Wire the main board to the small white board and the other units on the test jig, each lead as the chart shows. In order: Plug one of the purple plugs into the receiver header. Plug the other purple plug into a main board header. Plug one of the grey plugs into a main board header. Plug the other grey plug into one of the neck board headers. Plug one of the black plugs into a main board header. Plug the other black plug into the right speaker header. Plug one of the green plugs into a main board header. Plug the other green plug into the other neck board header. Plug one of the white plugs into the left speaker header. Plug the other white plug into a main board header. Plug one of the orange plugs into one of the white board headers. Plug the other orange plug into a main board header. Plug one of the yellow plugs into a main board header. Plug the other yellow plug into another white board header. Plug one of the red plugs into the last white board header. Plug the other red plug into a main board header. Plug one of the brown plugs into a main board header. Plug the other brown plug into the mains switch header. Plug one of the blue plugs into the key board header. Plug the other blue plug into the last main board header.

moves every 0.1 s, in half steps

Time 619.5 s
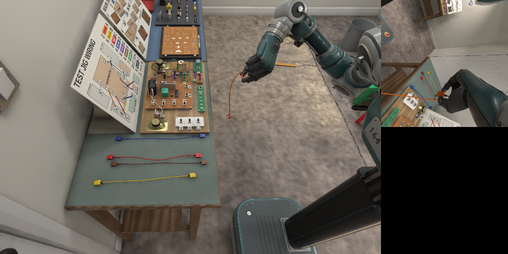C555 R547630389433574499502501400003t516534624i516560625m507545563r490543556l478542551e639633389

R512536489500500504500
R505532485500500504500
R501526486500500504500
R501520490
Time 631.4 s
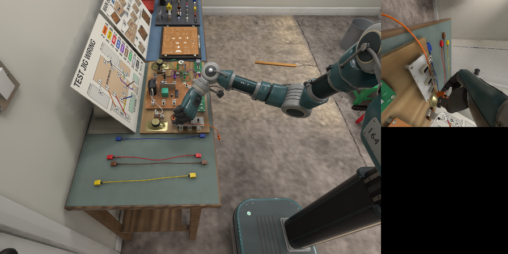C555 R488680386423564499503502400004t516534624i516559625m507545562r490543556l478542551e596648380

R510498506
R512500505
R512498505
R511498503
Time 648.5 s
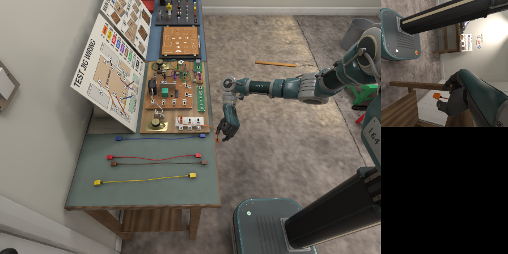C555 R538713387448576461554493416017t515525624i515569626m506543574r490540566l479539559e610643389

R493506492506500494500
R495506491504500495500
R495504491504498495500t500501500i499499500
R495506491504498495500
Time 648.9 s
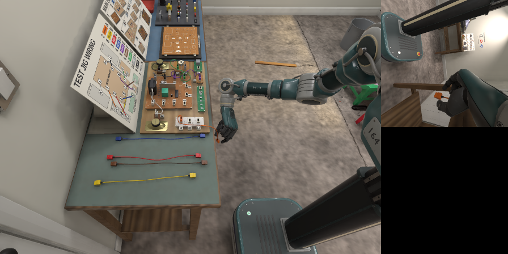C555 R536714385452579463554494416016t515525624i515569626m506543574r490540566l479539559e609643389

R494506494504500495500t501502500i500498500
R496508493t500501500i500499500
R496508493e490506490
R496508493
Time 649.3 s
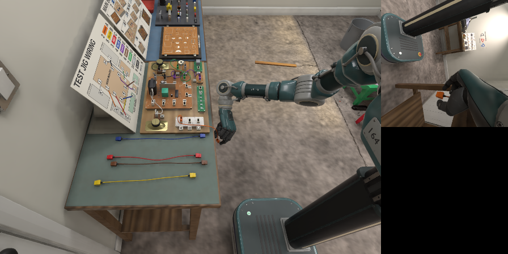C555 R535716384453581464554494416014t515526624i515568626m506543574r490540566l479539559e607644388

R496508493
hold
hold
hold
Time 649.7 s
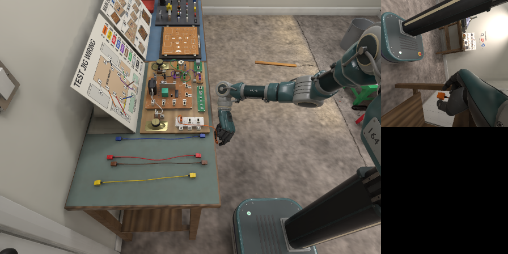C555 R534717384453581464554494416014t515526624i515568626m506543574r490540566l479539559e606644387

hold
hold
hold
hold
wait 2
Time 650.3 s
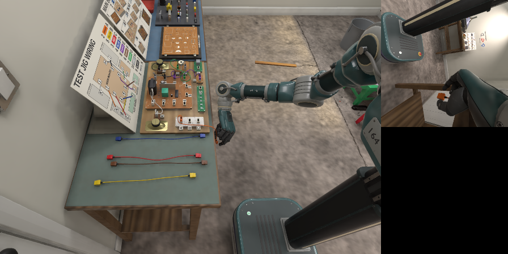C555 R535717384453581464554494416014t515526624i515568626m506543574r490540566l479539559e606644387

R502500499499500503500
R503500501499500505500
R504500500495500507500
R504500500495502507500
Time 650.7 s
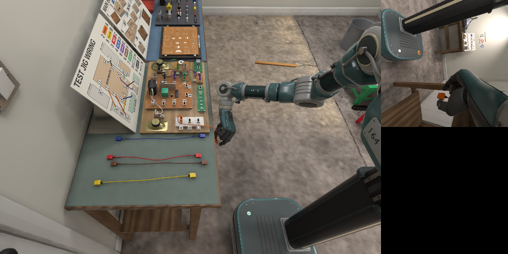C555 R535718384450578462554494416014t515526624i515568626m506543574r490540566l479539559e606644387

R504500500496502505500
R502500499498500504500
hold
hold
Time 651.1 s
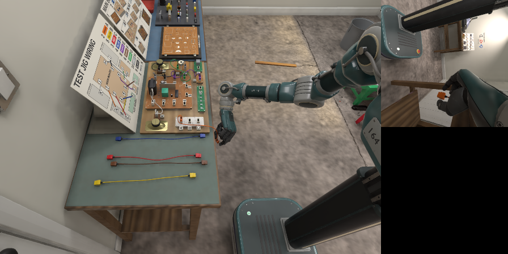C555 R535718384448576461554494416014t515526624i515568626m506543574r490540566l479539559e606644387

R502498499
hold
hold
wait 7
R500496500
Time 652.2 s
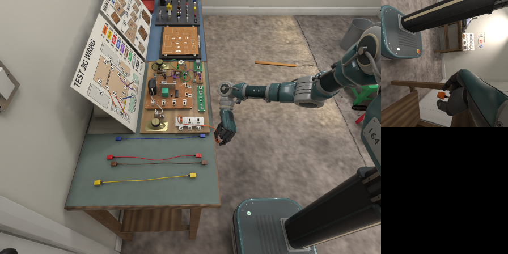C555 R535718384448576461554494416014t515526624i515568626m506543574r490540566l479539559e607644387

hold
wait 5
Rt500505500i500494500
hold
Rt500505500i500493500
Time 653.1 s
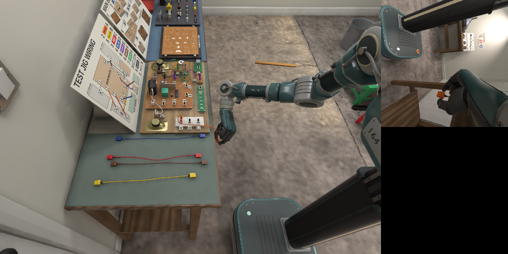C555 R535717384448576461554494416009t515530624i515564626m506543574r490540566l479539559e607644387

Rt500504500i501493500
Rt500504500i501493500
Rt500501500i500496499
Rt501506498i501493497m500500499r500500499l500500499
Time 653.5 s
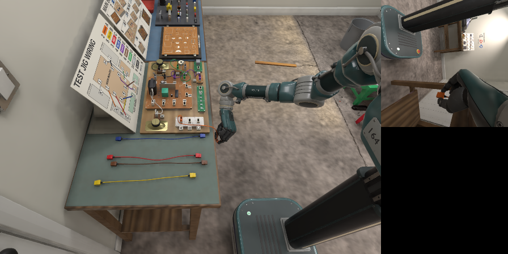C555 R535717384448576461554494416005t515531625i515559627m506543574r490540566l479539559e607644387

Rt501511496i502490496m500500497r500500497l500500497
Rl501500497
Rt501512497i502490497m500500497r500500497
Rt501511497m500500497r500500497l501501498
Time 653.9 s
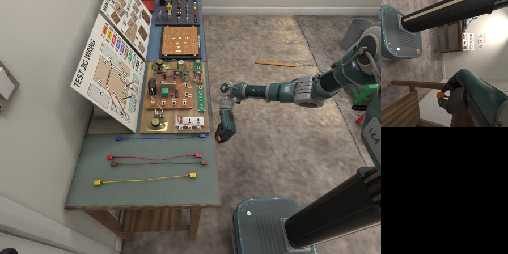C555 R535717384448576461554494416004t515532624i516558626m506544571r490540563l479539557e607644387

Rm500500497l500500498
Rm500500497r500500497l500500498
Rt502514496i502486495m500500497l500500498
Ri502485495m500500497r500501497l500501498
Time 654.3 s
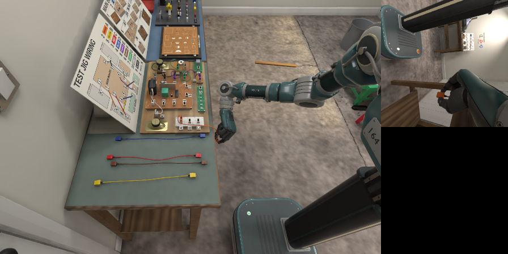C555 R535717384448576461554494416003t515533624i517559626m506544567r490540559l479540554e607644387

Rt502515496m500500497l500501498
Rm500500497r500501498
hold
Rt502515495i502485494m500501498r500501499l500501499
hold
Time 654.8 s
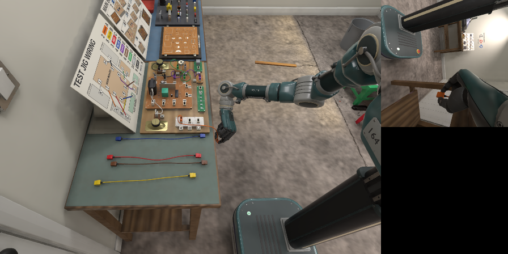C555 R535717384448576461554494416003t515533624i516559626m507544564r490541557l479541552e607644387

hold
Rt501507498i501492498
Rt500500501i500500501m500499501l500499500
Rt500499500i500501500
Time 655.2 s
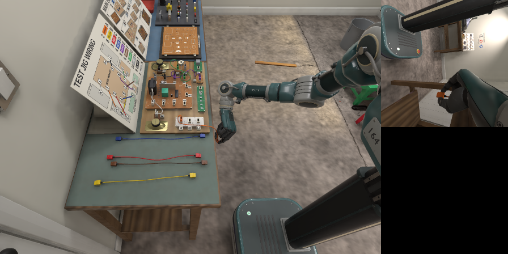C555 R535717384448576461554494416005t515532625i516559626m507545563r490542557l478541551e607644387

Rt500499500i500501500
Rt500498499i500502499
Rt500498499i500503499
Rt500496499i499505499m500500502r500499504l501499502
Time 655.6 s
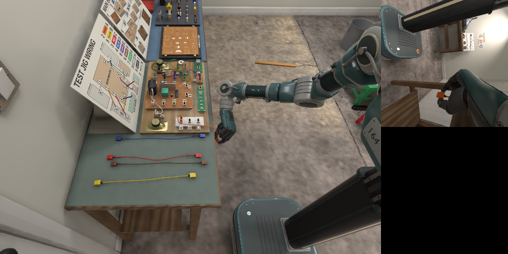C555 R535717384448576461554494416008t515530624i516561626m507544564r490542557l478541551e607644387

Rt500498500i499504500m500499507l501499505
Rt500500501i499502500r500497504
Rm500500503r500499505
Rm500500502l500500502
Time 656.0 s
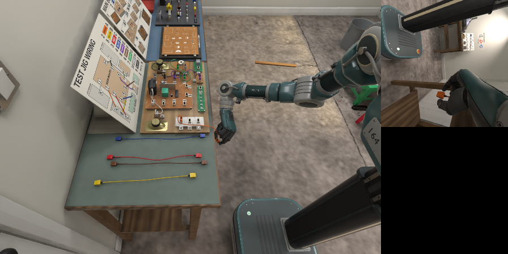C555 R535717384448576461554494416011t515528625i515565625m507543570r491539562l479539556e607644387

Rm500500502r500501503
Rl500500502
Rm500500502r500500502l500500502
Rm500500502
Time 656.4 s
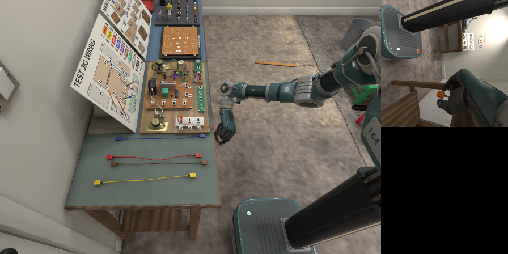C555 R535717384448576461554494416010t515529625i515565625m507543572r491540565l479539558e607644387

R499498498
R496498498m499501502
R495498496
hold
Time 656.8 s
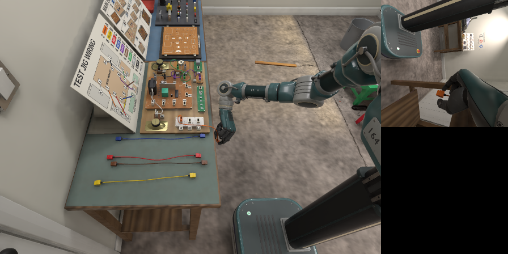C555 R534717384448576461554494416011t515529625i515565625m506543574r491540566l479539559e606644387

hold
hold
hold
hold
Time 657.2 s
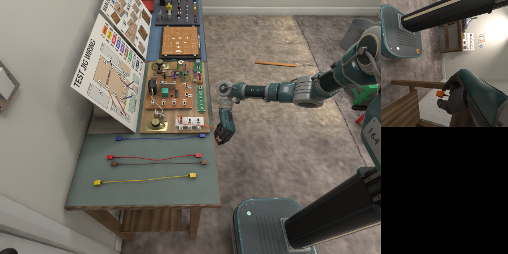C555 R534717384448576461554494416011t515529625i515565625m506543574r491540566l479539559e606644387

hold
hold
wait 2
Rt500507499i500495500
hold
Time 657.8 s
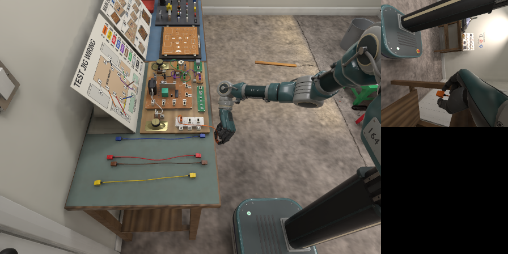C555 R534717384448576461554494416006t515532625i515563626m506543574r491540566l479539559e606644387

Ri500495500
Rt501500500i500498500
Rt501504499i501494498m500500499r500500499
Rt501509497i502490496m500500497r500500497l500500498
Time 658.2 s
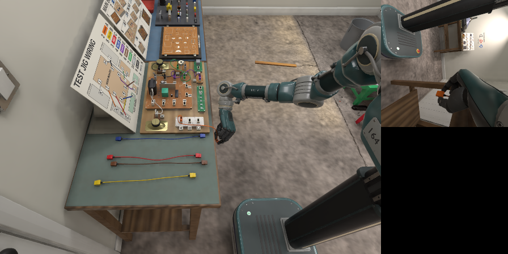C555 R534717384448576461554494416004t515533624i516561625m506544574r491540566l479539559e606644387

Rt501510497i502489497l501500497
Rt501510497i501491497m500500497r500500497
Rm500500497r500500497l501501498
Rm500500497l500500498
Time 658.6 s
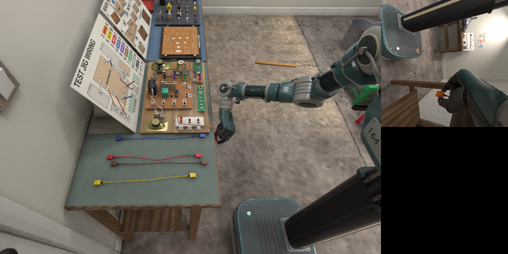C555 R534717384448576461554494416003t515534624i516560625m506544570r491540561l479540555e606644387

Rm500500497r499500497l500500498
Rt501513496i502488496m500500497l500500498
Rt501514496i502487496m500500497r500500497l500501498
Rm500500497l500501498
Rm500500497r500501498l500501498
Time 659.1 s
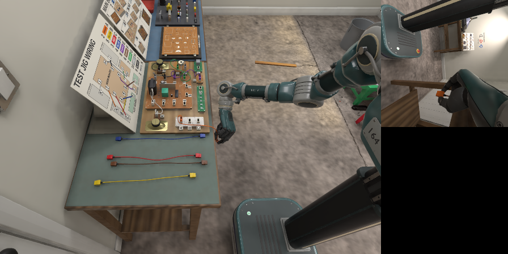C555 R534717384448576461554494416003t515534624i516560625m506544566r490540558l479541552e606644387

hold
Ri502486495m500501498r500501499l500501499
hold
Rr500502499
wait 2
R506494499
R512486497
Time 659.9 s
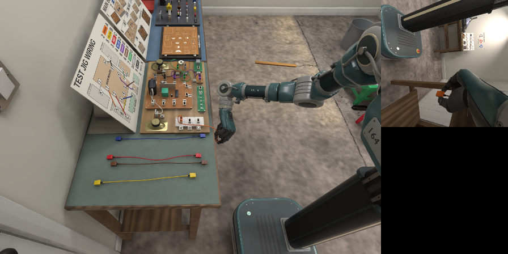C555 R534717384448576461554494416003t515534624i516560625m506545563r490542556l478542551e607644387

R515476498500502500500
R517468497499504503500
R518460499500506504500
R519454496500508507500
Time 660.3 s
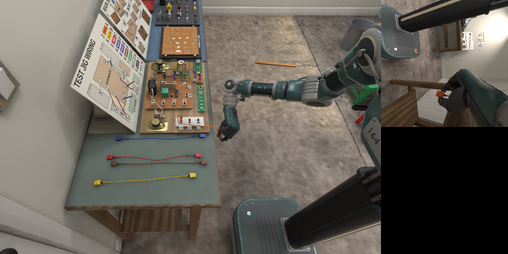C555 R538710384446575463551495414003t515534624i516560625m506545563r490542556l478542551e614643387

R516450495499510510500e546496487
R512448493499510510500
R509448492501512509500
R507448492501512509500
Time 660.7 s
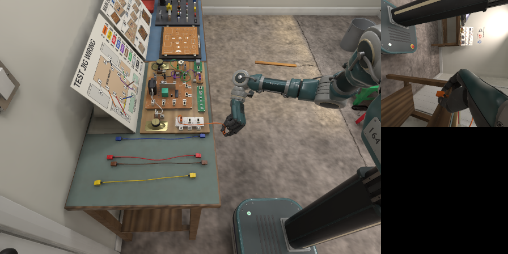C555 R540699383438572468545499410003t515534624i516560625m506545563r490542556l478542551e625642384

R506448490500512507500
R502448492500512504500
R498448492499512503500e520500486
R495448491500512500500
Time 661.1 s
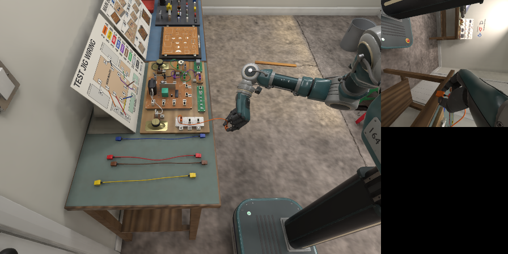C555 R540687382433569474536500407003t515534624i516560625m506545563r490542556l478542551e632641381

R492448491499512498500
R492446493499514498500
R489446493500514500500
R488446491502512499500
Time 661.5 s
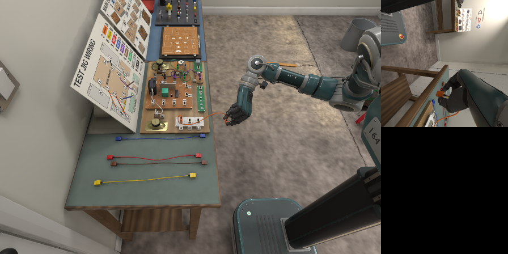C555 R538675381431570481526500404003t515534624i516560625m506545563r490542556l478542551e635640380

R485450490501510497500e496502498
R480456493501512497500
R473460493499512498500
R465462492500510500500
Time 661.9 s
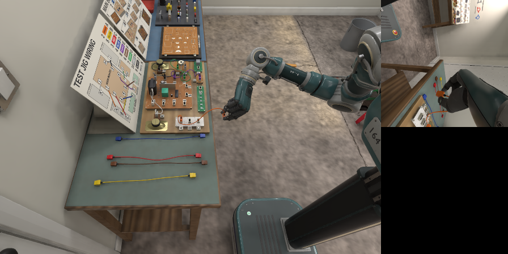C555 R535667380431571487519500402003t515534624i516560625m506545563r490542556l478542551e633641380

R458468492502508499500
R453470495501508497500
R453470495501510497500
R454472492499510498500
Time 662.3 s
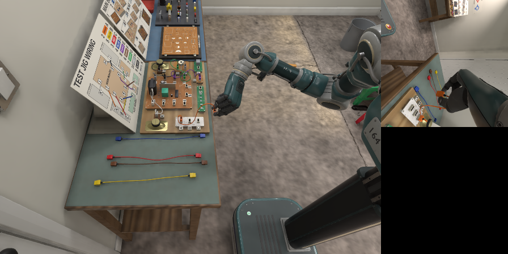C555 R524659379432573492511500401003t515534624i516560625m506545563r490542556l478542551e625642384

R454472492499510498500
R453472495501508497500
R453474495501508497500e450504513
R453478495501506497500
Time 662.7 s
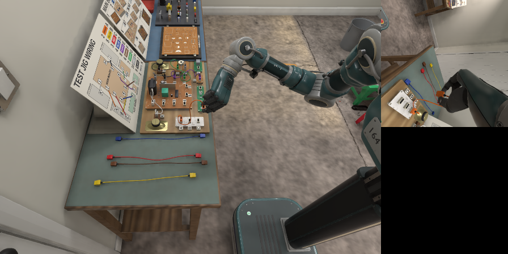C555 R514653378433574497504500400003t515534624i516560625m506545563r490542556l478542551e615643387

R453480495501504497500
R452482497501504497500
R451482498500502496500
R451484498501500495500
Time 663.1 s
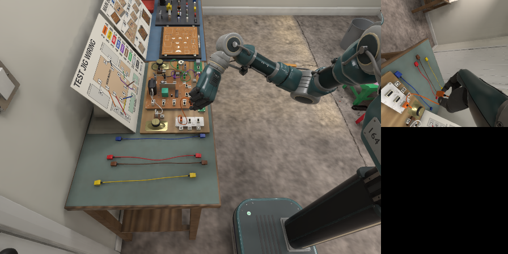C555 R503649378436576499502500400003t515534624i516560625m506545563r490542556l478542551e603642391

R449486499501500495500
R449486499500500496500e438490508
R450486501500500496500
R453488502500500496500
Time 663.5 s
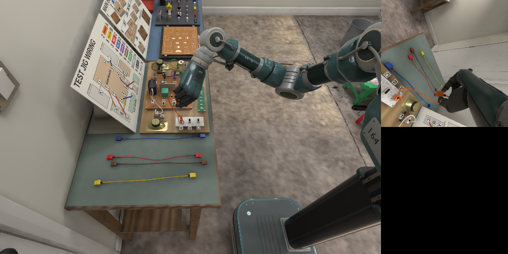C555 R491647378439579499502500400003t515534624i516560625m506545563r490542556l478542551e590639393

R455490510500500496500t502514495i502487495
R458494515501500497500
R461498520501500497500
R465500527501500497500
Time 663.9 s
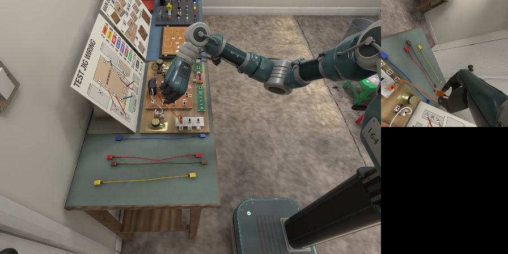C555 R481646382442581499502500400003t515534624i516560625m506545563r490542556l478542551e579635395

R469502534501500497500
R474506538
R479510540
R485514541e480488502
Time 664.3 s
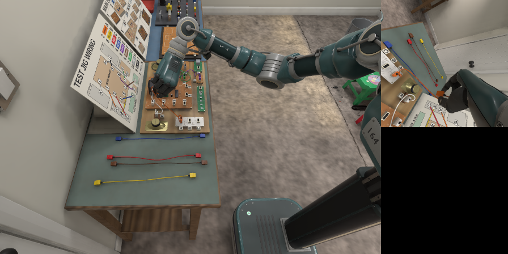C555 R475648391443582498502500400003t515534624i516560625m506545563r490542556l478542551e573631398

R488520539500502504500
R491526537501502506500
R497530539501500506500
R501532538500500507500
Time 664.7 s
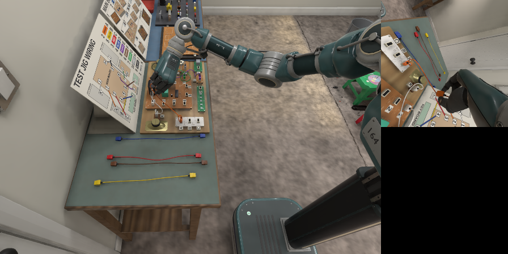C555 R472654400440580499502500400003t515534624i516560625m506545563r490542556l478542551e571629398

R506536534501500509500
R508540530502502511500
R510544525501502513500
R511548519501502513500
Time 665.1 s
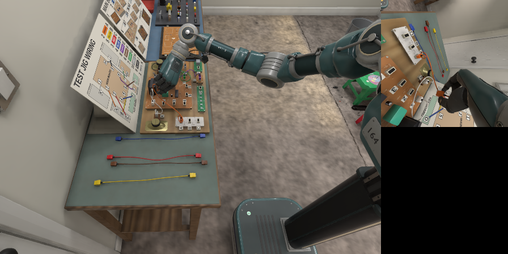C555 R473662407434575499501500400003t515534624i516560625m506545563r490542556l478542551e574631398

R512548514499504514500
R511546507499504514500
R509544504501502513500e507518480
R507538500502502511500
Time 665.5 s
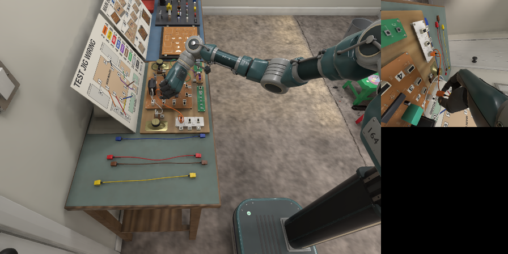C555 R475673410427568500499499400003t515534624i516560625m506545563r490542556l478542551e578635395

R506528499
R504518500499500503500
R502508499
hold
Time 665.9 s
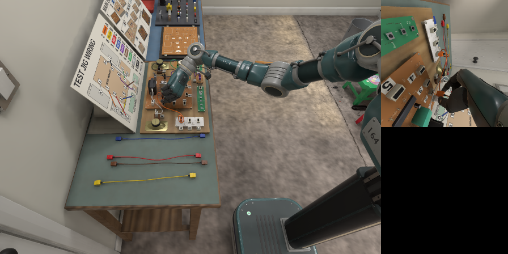C555 R475678410425566500499499400003t515534624i516560625m506545563r490542556l478542551e578636393

hold
hold
R503498498
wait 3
R502500499
R502502499501498502500
